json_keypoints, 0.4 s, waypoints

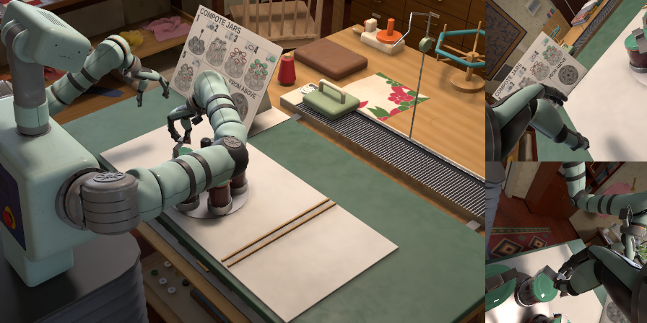R 459 131 168, 0 0 -100, -38 92 0, 12, tips 13 27 105, 18 51 106, 4 52 105. L 508 341 175, 0 0 -100, -100 8 0, 72, tips 13 3 104, 18 -82 105, 4 -81 105. Base. Camera -345 -1130 1195, 50 63 -60, 77 -63 -1
{"right": {"points": [459.2, 130.9, 288.2, 465.3, 116.5, 168.2, 453.2, 145.7, 168.2], "thumb": [12.9, 27.0, 104.9], "index": [17.6, 50.5, 105.8], "middle": [3.7, 51.8, 104.8]}, "left": {"points": [508.2, 340.7, 294.9, 462.0, 344.6, 174.9, 554.1, 337.0, 174.9], "thumb": [12.8, 3.3, 104.4], "index": [18.1, -82.0, 105.4], "middle": [3.7, -81.5, 105.0]}, "base": [0.0, 0.0, 0.000]}

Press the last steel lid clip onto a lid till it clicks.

{"right": {"points": [459.1, 131.1, 260.3, 463.3, 122.2, 140.3, 455.6, 140.7, 140.3], "thumb": [15.7, 39.0, 100.9], "index": [16.8, 41.8, 102.5], "middle": [3.0, 48.8, 103.8]}, "left": {"points": [508.2, 339.9, 294.9, 462.0, 344.1, 174.8, 554.7, 335.9, 174.9], "thumb": [12.8, 3.2, 104.4], "index": [18.1, -82.1, 105.3], "middle": [2.8, -80.7, 104.9]}, "base": [0.2, -0.2, 0.000]}
